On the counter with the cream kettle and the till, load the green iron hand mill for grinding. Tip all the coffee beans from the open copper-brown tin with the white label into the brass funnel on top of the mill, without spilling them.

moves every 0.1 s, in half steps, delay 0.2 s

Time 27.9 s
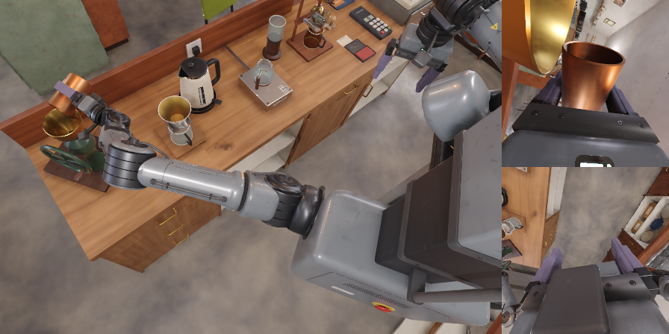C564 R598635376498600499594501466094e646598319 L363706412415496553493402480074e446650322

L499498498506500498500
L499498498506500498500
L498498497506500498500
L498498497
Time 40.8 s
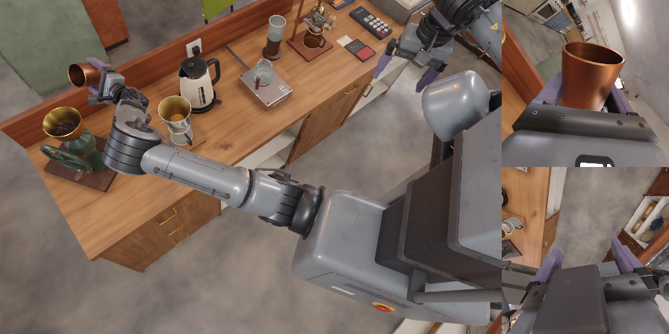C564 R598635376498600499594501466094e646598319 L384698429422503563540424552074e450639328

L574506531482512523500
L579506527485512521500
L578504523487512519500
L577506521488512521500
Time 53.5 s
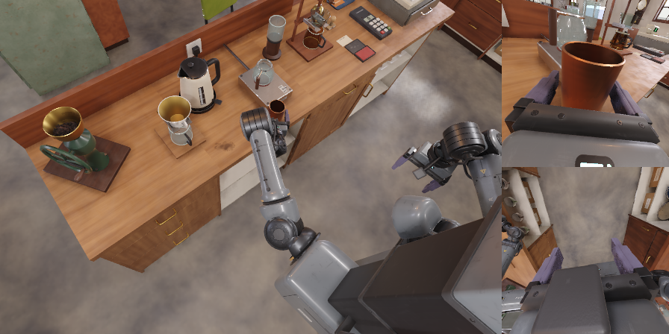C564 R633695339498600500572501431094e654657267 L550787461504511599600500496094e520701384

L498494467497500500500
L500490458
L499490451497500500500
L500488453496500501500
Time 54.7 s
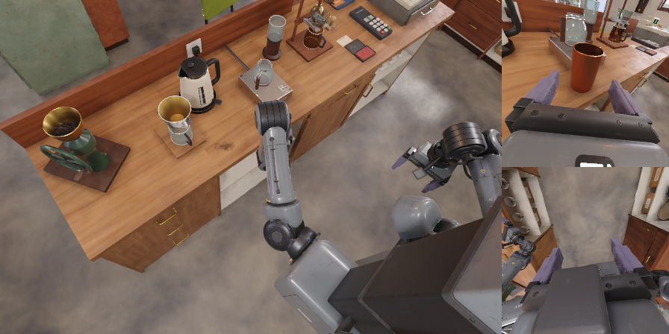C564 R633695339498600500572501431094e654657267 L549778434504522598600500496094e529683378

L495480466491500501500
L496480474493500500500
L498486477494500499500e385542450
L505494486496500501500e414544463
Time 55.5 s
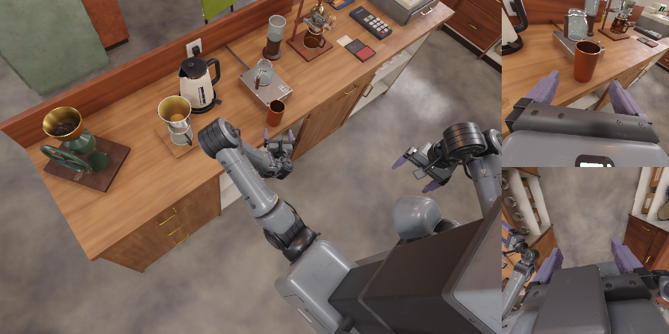C564 R633695339498600500572501431094e654657267 L549772423503532595600500497094e491686361

Le500500500
Le500500500
Le502500499
hold
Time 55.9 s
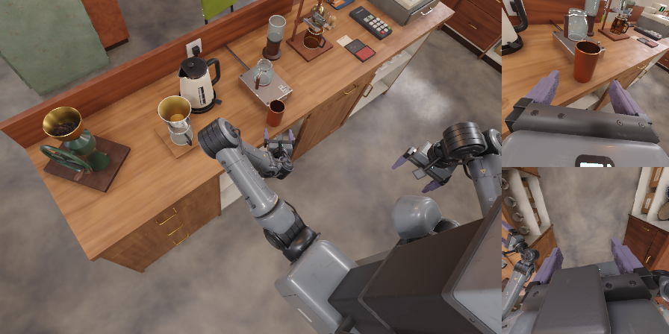C564 R633695339498600500572501431094e654657267 L549772423503531595600500497094e491686361

hold
hold
hold
hold
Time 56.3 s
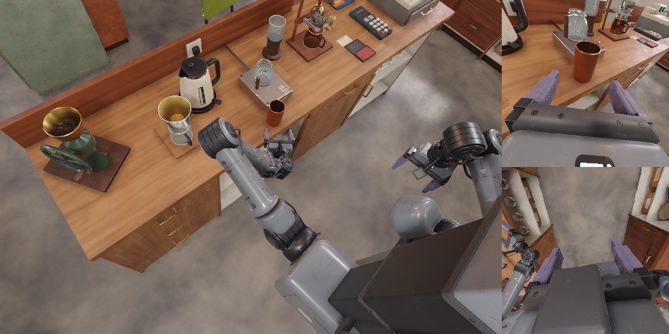C564 R633695339498600500572501431094e654657267 L549772423503531595600500497094e491686361

hold
hold
hold
hold
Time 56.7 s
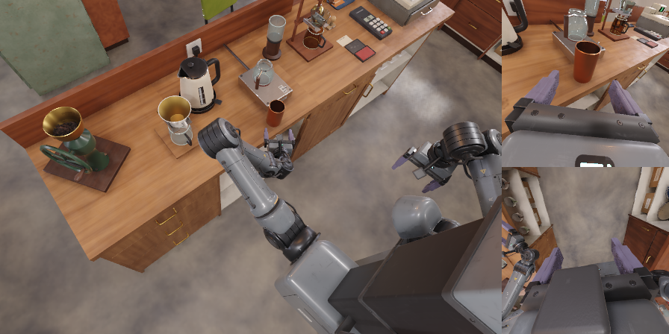C564 R633695339498600500572501431094e654657267 L549772423503531595600500497094e491686361

done
